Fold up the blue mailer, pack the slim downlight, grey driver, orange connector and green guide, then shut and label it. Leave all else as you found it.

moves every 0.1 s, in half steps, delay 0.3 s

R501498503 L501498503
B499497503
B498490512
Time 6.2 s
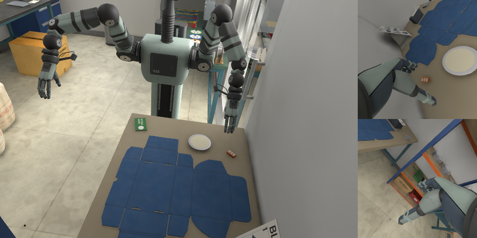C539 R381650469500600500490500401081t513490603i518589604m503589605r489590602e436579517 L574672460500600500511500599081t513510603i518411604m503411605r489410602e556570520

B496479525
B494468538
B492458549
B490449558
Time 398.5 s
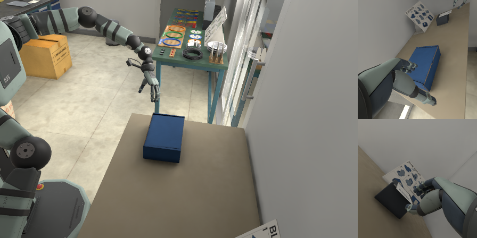C539 R460679302574567496567426497035t513516604i517563606m504563605r489564602e418623355 L480660488477594475428500569081t512510603i518412604m503410605r489410602e408587527

R531514499
R525508500
R521502500
R518500501
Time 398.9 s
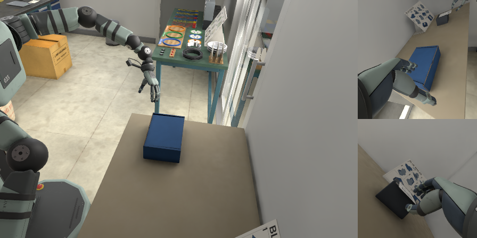C539 R465683301574567496567426497035t513516604i517563606m504563605r489564602e417622352 L479660488477594475428500569081t512510603i518412604m503410605r489410602e408587527

R516498500
R509498500
hold
hold
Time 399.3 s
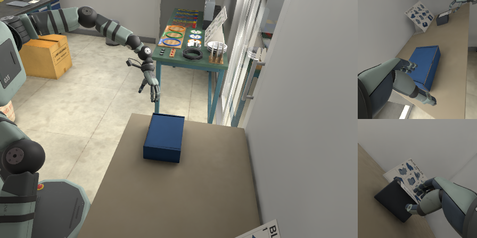C539 R469684301574567496567426497035t513516604i517563606m504563605r489564602e417622350 L479660488477594475428500569081t512510603i518412604m503410605r489410602e408587527

Rt500502500i500497500m500499500r500498500
Rt500505500i500494500m500495500r500495500
Rt500505500i500494500r500495500
Rt500505500i500494500m500495500r500495500
Rt500504500i500494500m500495500r500495500
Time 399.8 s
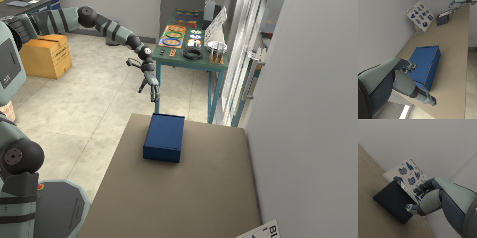C539 R471684301574567496567426496031t513517604i517560606m504562605r489562602e417621350 L479660488477594475428500569081t512510603i518412604m503410605r489410602e408587527

Rt500504500i500494500m500495500r500495500
Rt500504500i500493500m500495500r500495500
Rt500504500i500493500m500495500r500495500
Rt500505500i500493499m500495500r500495500
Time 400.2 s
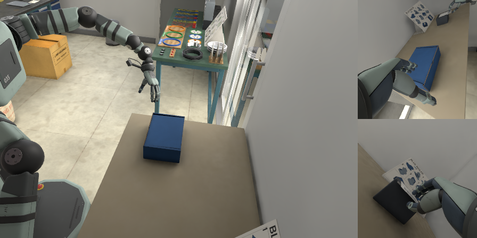C539 R471684301574567496567426496019t513523605i517553606m504555605r489555602e417621350 L479660488477594475428500569081t512510603i518412604m503410605r489410602e408587527

Rt500505500i500493499m500495500r500495500
Rt500505500i500498499m500495500r500495500
Rt500505500m500495500r500495500
Rt500505500m500495500r500495500
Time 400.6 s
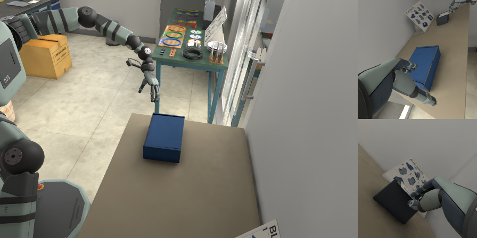C539 R471684301574567496567426496009t513527605i517546606m504550605r489550602e417621350 L479660488477594475428500569081t512510603i518412604m503410605r489410602e408587527

Rm500499500r500496500
Rt500506498i500497500m500498499r500495500
Rt501509497i500496499m500497498
Rr501498499
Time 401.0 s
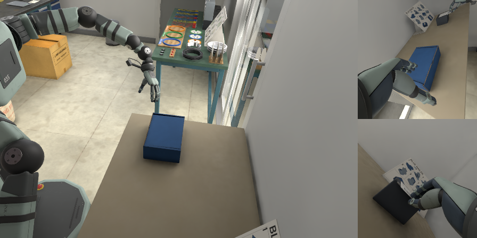C539 R471684301574567496567426497004t513530605i517545605m503547606r489544602e417621350 L479660488477594475428500569081t512510603i518412604m503410605r489410602e408587527

Rr501497499
R500502500501500498500t501509497i500496499m500497499
Rt501510497r500498499
Rt501512496i499495498r500498499
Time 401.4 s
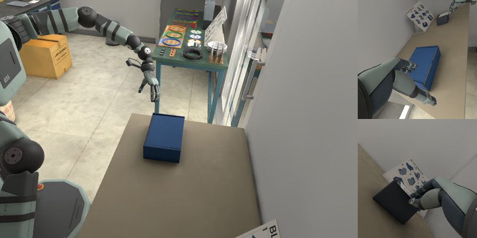C539 R471684301574567496567426497002t513530605i518544605m503546605r489542603e417621350 L479660488477594475428500569081t512510603i518412604m503410605r489410602e408587527

Rt501513496i499495498m500496499r500497499
hold
hold
R500492500t501514495i500495498m501496498
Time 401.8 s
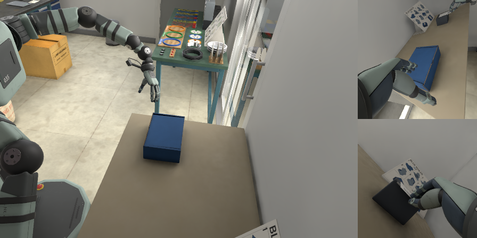C539 R471684301575566496566425497001t513531605i517543605m503545605r489542603e416622350 L479660488477594475428500569081t512510603i518412604m503410605r489410602e408587527

R500484500
R500478500
R499476502
R499476502t501511496i499494498r501496498
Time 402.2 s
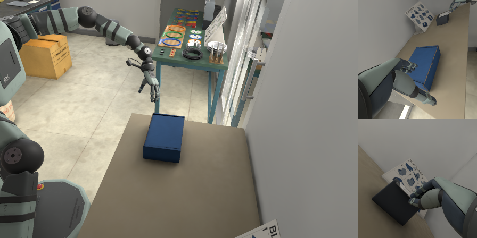C539 R471682301575566496566425497000t513532605i518543605m504544605r489542603e417621350 L479660488477594475428500569081t512510603i518412604m503410605r489410602e408587527

R496476502
R496474502
R495470502
R494462503
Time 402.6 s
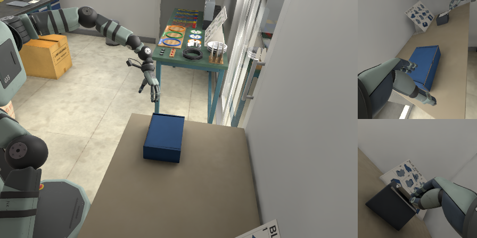C539 R471678301575567496566425497000t513534604i517543605m504544605r490539602e419619352 L480660488477594475428500569081t512510603i518412604m503410605r489410602e408587527

R494452503t501508497i500493497
R493446501
R492446502500500500500
R490446501
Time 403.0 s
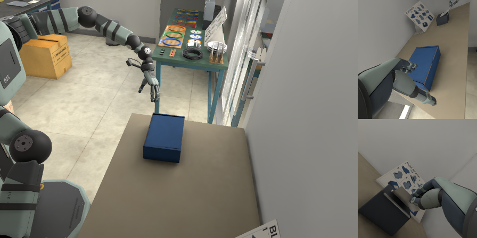C539 R470672301574567496567425496000t513535604i517543605m504544605r490538601e421617355 L479660488477594475428500569081t512510603i518412604m503410605r489410602e408587527

R492446502
R492444502
R493450501
R495468502
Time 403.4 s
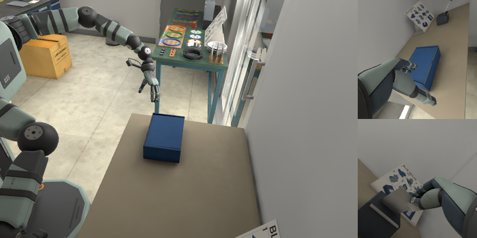C539 R469661301574567496567426496000t513534604i518543605m504544605r490538601e423614360 L479660488477594475428500569081t512510603i518412604m503410605r489410602e408587527

R497488501
hold
R497498501
R498498508
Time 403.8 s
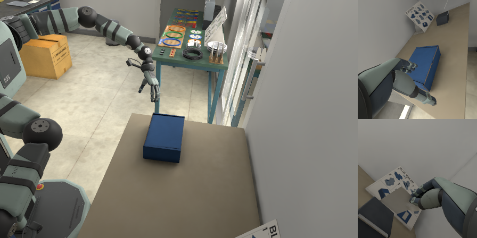C539 R468653301574567496567426496000t513534604i518543605m504544605r490538601e425614363 L479660488477594475428500569081t512510603i518412604m503410605r489410602e408587527

R505498544
R516496585500502500500
R520494610
R520494615
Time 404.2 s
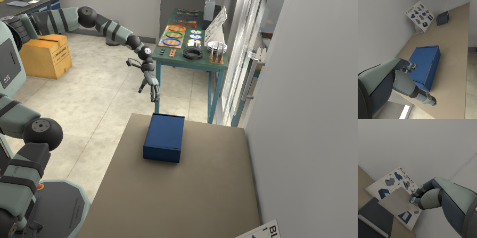C539 R468653302574567496567426496000t513534604i518543605m504544605r490538601e425614364 L479660488477594475428500569081t512510603i518412604m503410605r489410602e408587527

R519496612
R518496607500502500500
R520496603
R521496604
